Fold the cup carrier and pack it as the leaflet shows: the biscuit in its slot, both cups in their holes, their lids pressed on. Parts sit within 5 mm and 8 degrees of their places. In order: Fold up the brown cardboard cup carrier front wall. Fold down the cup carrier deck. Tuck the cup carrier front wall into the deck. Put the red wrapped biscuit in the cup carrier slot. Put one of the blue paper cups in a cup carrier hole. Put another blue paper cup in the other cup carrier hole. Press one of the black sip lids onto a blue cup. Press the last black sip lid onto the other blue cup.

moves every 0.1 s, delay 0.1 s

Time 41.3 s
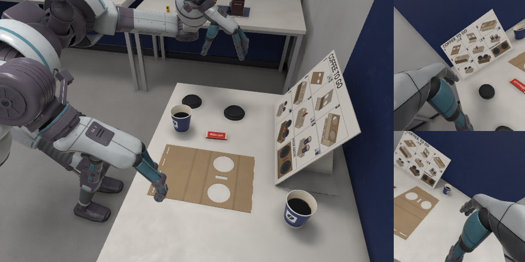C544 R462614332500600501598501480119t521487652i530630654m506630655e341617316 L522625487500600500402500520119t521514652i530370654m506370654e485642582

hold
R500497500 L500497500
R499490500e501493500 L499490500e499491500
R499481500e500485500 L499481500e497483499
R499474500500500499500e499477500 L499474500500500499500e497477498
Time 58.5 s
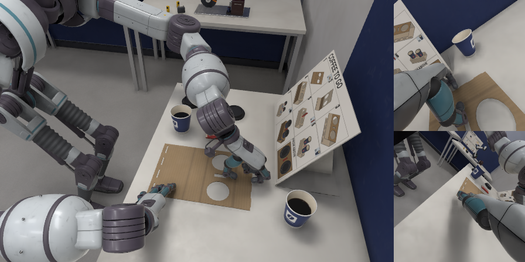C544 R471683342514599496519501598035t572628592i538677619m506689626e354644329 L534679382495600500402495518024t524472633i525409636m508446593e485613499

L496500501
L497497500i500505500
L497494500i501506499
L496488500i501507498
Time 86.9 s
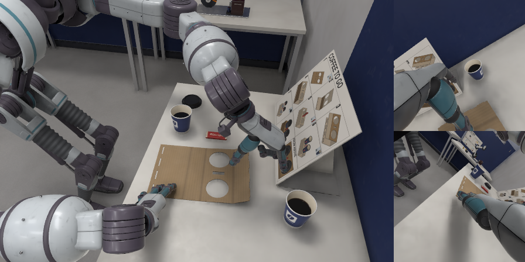C544 R471683342513599496519501598036t572628592i538678618m506690625e354644329 L539648374495600500401495512085t521514652i522372653m508445593e483593488

L454482505502500513500e503491508
L452488506502500513500e504485508
L451495507502500512500e504488510
L450500509502500511500e504498511
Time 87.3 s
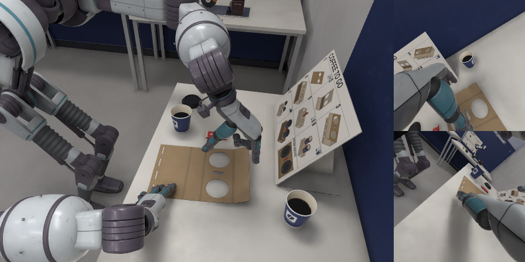C544 R471683342514599496519501598035t572628592i538677619m506690626e354644330 L519641377479598501403479511085t521514652i522372653m508445593e485588492

Rm501491509 L450505511502500510500e505497512
L452510514502500508500e506493514
L455511515e505496515
Ri500500501 L459512516501501503500e505502515
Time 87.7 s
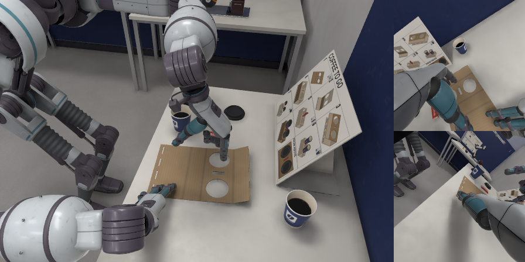C544 R471683342514599497519501598035t572628592i538677619m506690626e354645329 L498643382469595503406468511085t521514652i522372653m508445593e488586498

L463517516e504509513
L467522515e504513511
Ri500501499m501490510 L471522512500500501500e502511509
L474526512500500500500
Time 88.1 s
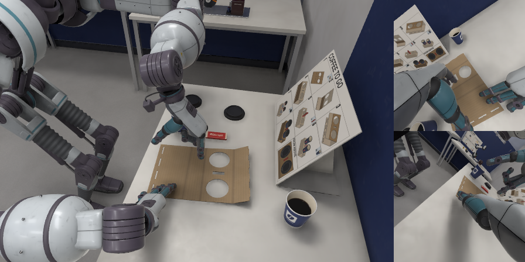C544 R471683342513599496520501598036t572628592i538678619m506690625e354644329 L483650389467594503406467512085t521514652i522372653m508445593e490588504

L479524511500500497500
Ri500500499 L483526510500500495500
L488522505499500491500
Ri500499500 L492519502499500488500e499508495
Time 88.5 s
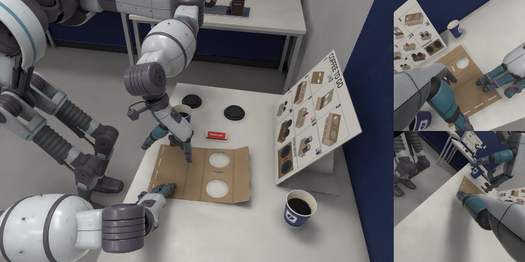C544 R471683342514599496520501598036t572628592i538678618m506689626e354644330 L475660393473596502404473512085t521514652i522372653m508445593e490593507

Ri500499501m500491510 L497515500499500485500e498505492
L502513499499500484500t500494502i500502501e497502491
L506509498498500484500i500501500e497506492
L506509499498500486500t500491502i500504501m500500499e497517494
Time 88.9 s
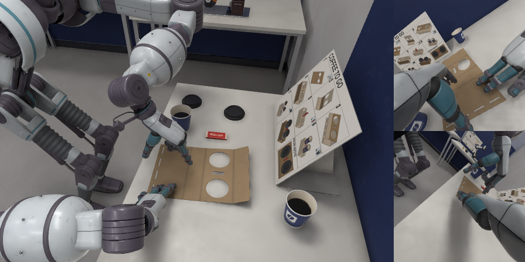C544 R471683342514599496520501598036t572628592i538678619m506690626e354644330 L475665393494600500401494512082t521512653i522373654m508445593e489595505

Rm501490510 L504508500499500489500t500498500e497520496
R501506499496500502500 L503505499500500493500e497514497
R501511499499500501500 L502503499500500496500e498508498
R501515499503500500500
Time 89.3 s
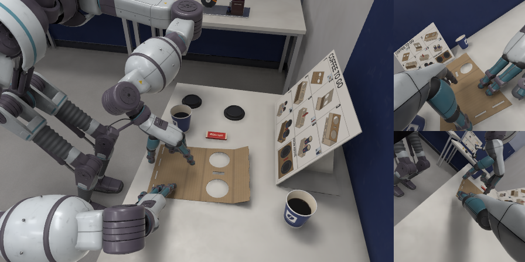C544 R471683342514599497519500598035t572628592i538678619m506689626e354644330 L477668393508600499401508512077t522507653i522376654m508445593e488601503

R501517498505499500500
R502517498505499500500
R502517499505499500500i500499501
R502516499505499500500
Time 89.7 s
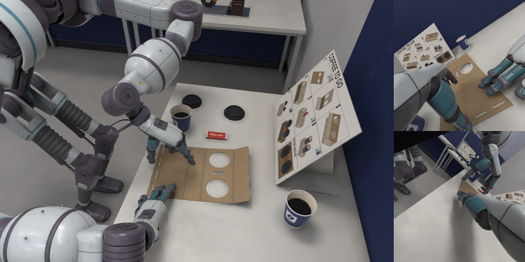C544 R472688343516598511517486598036t572628592i538678618m506690625e355649332 L477668393509600498401509512077t521508653i522376654m508445593e488602503

R501512499i500498503
R501508499
R500506499496500502500i500497504m501490511
hold
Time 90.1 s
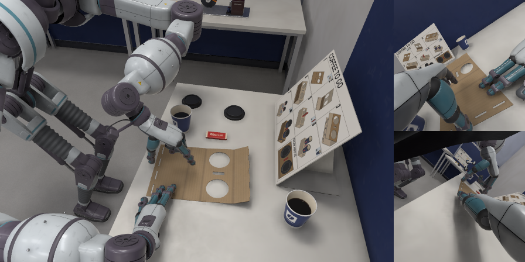C544 R472690343517597517516480597036t572628592i537679618m506690625e357652334 L477668393509600498401509512077t521508653i522376654m508445593e488602503

hold
L503496498t500501500e500502501
L507489495t500504499i500497499e500506501
Rm502490511 L516480491500500499500t500506499i500495499e499505500
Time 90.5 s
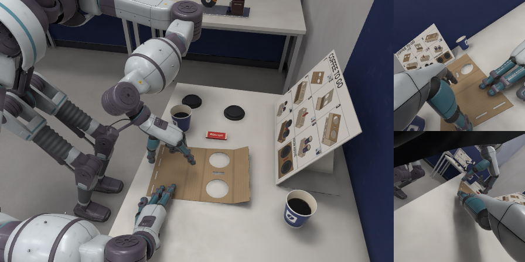C544 R472690343517597518516479597036t572628592i537679618m506690626e357652334 L478667392509600498401509512078t521509653i522376654m508445593e488602503

Ri501497504 L525475488i500495499
Ri501496504m502490510 L535473483500499498500
Ri500496504m501492509 L542478481500499498500e500484493
Ri500496504 L548486478499499497500e499487490
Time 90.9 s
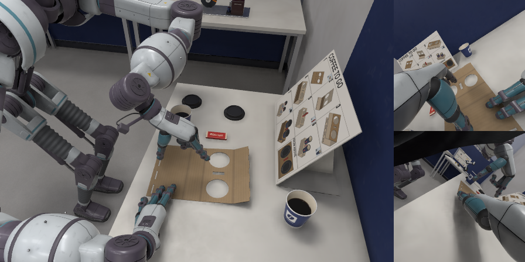C544 R472690343517597518516479596036t572628592i538678618m506690626e357652334 L489656387510599499401511511085t521514652i522372653m508445592e488601502

Rm502491509 L551493476e497491488
Ri500496505 L552497474499499498500e495495484
R500506499495500501500i500495505 L552497474499499497500e493495482
Rm501490509 L551499476499499497500e492498481
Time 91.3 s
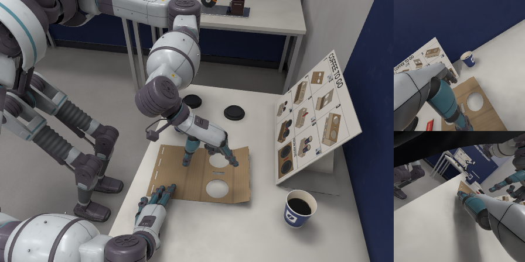C544 R472690343517597518516479596036t572628592i538678618m506690626e357652334 L510653377513599499401513510085t521514652i522373653m508445592e486597496

Ri500495505 L552499478e492498480
Ri500495506 L552502481498500498500e492500481
Rm501490510 L553504484e491501481
Rm502491510 L553505488499500498500e490502480
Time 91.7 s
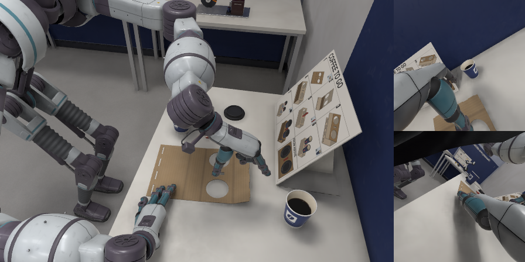C544 R472690343517597518516479596035t572628592i537678619m506689626e357652334 L531652369514599499401514509085t521514652i522373653m508445592e483596487

L552508491e488505479
Rm502490511 L547509493499500498500e488506480
Rm502491510 L540510495e488505480
L527516497
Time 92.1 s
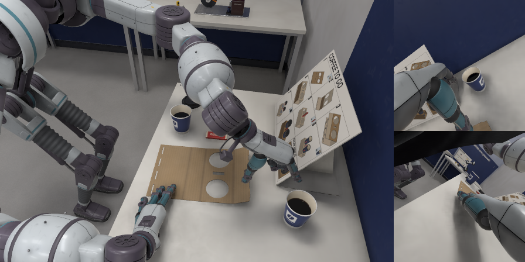C544 R472690343517597518516479596035t572628592i538678619m506689626e357652334 L551655365514599499401515509085t521514652i522373653m508445592e477597477

Ri500494506 L515521499
Rm501491509 L507525499
L503526499
Ri500494507 L500524499
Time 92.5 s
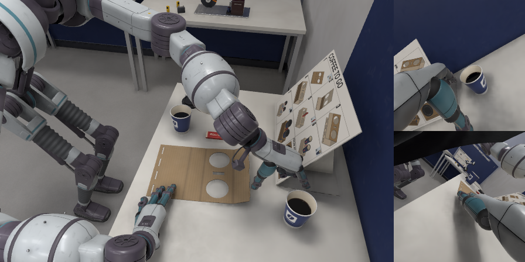C544 R472690343517597518516479596035t572628592i538677619m506689627e357652334 L557663365515599498402515509085t521514652i522373653m508445592e474601473

L498522501500500500500
Rm501492508 L494514502500500502500
L489505502500500504500
L487490502500501504500
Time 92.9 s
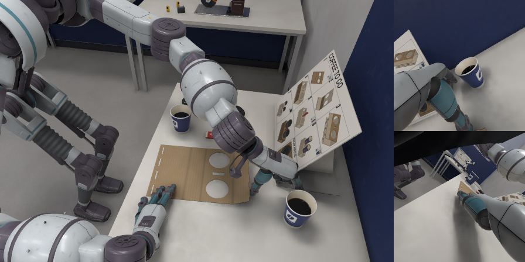C544 R472690343517597518516479596035t572628592i538677619m506689626e357652334 L556670366514599498401514508083t522512652i522373653m508445592e473606473

L486477501501502504500e510484512
L485467503501502505500t500503499e511478513
Rm501492508 L482464503501502506500t499503499e510479513
Ri501494506 L478464506502501510500e509476513
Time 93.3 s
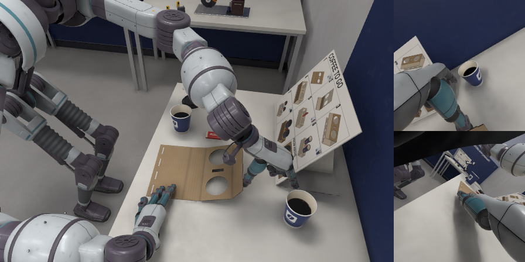C544 R472690343517597518516479596035t572628592i537677619m506689626e357652334 L550662367509600498401509510083t522513652i522373653m508445592e477601478

Rm501493507 L472466508502501513500e509476512
L466469511502501514500e510480515
L461473512502500514500e509486517
L456480513502500514500e508493516
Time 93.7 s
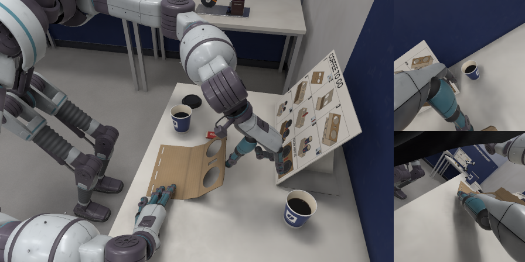C544 R472690343517597518516479596035t572628592i538677619m506689626e357652334 L538647370495600500401495512085t521514652i522373653m508445592e482592484

L453486513502500513500e508492516
Ri500494507 L452492513502500512500e507491516
L451499513502500512500e506487515
L451504513502500511500e506491515
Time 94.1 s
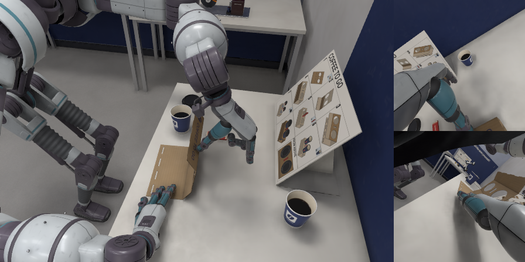C544 R472690343517597518516479596035t572628592i538677619m506689626e357652334 L515640377477597501403477512085t521514652i522373654m508445592e485588492

L451509515502500509500e506501515
L453513515502500506500e505509515
Ri501494507 L457512514e504508514
L461518514t500499500e504511512
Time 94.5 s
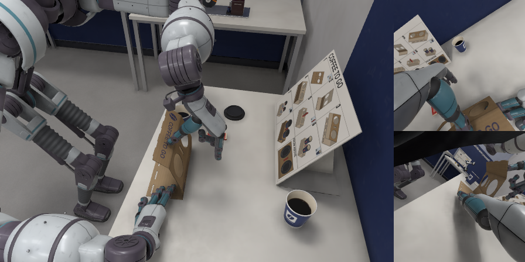C544 R472690343517597518516479596035t572628592i538677619m506689626e357652334 L495643383468595503406468511086t521515651i522373653m508445592e488587499

Rm501494508 L464521513e503513510
Ri501495506 L470523512e503513510
Ri501494507m502494507 L474523512500501500500
Rm501489511 L478526512500500498500
